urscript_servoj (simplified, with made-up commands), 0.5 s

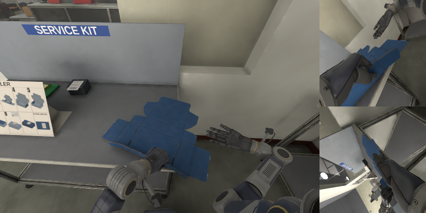R joints 30 19 29 72 79 -114 67, 447 -307 987, 28 79 54, 56 32 -76, 29, tips 55 104 74, 27 143 97, 4 154 102, -17 143 100, -39 120 88. L joints -18 -15 -17 124 7 -58 -14, 331 -30 898, 19 -19 -96, -68 68 -27, 0, tips 17 -41 124, 21 -55 127, 5 -51 125, -12 -47 120, -27 -49 109. Torso joints 611. Base. Camera 113 -5 1475, 71 -3 -71, -5 -100 0
right: servoj([0.5261, 0.3380, 0.5144, 1.2563, 1.3714, -1.9890, 1.1718])
right: rq_move(177)
right: set_thumb([0.055, 0.104, 0.074])
right: set_index([0.027, 0.143, 0.097])
right: set_middle([0.004, 0.154, 0.102])
right: set_ring([-0.017, 0.143, 0.100])
right: set_little([-0.039, 0.120, 0.088])
left: servoj([-0.3149, -0.2569, -0.2908, 2.1674, 0.1250, -1.0210, -0.2445])
left: rq_move(255)
left: set_thumb([0.017, -0.041, 0.124])
left: set_index([0.021, -0.055, 0.127])
left: set_middle([0.005, -0.051, 0.125])
left: set_ring([-0.012, -0.047, 0.120])
left: set_little([-0.027, -0.049, 0.109])
set_torso([0.611])
set_base([0.000, 0.000, 0.0000])

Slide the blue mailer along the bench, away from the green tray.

right: set_middle([0.004, 0.153, 0.102])
right: set_ring([-0.018, 0.145, 0.097])
right: set_little([-0.040, 0.123, 0.085])
left: servoj([-0.3161, -0.2623, -0.2896, 2.1737, 0.1281, -1.0241, -0.2504])
left: set_thumb([0.012, -0.073, 0.106])
left: set_index([0.018, -0.023, 0.109])
left: set_middle([0.005, -0.049, 0.124])
left: set_ring([-0.012, -0.046, 0.119])
set_base([0.000, 0.000, -0.0001])
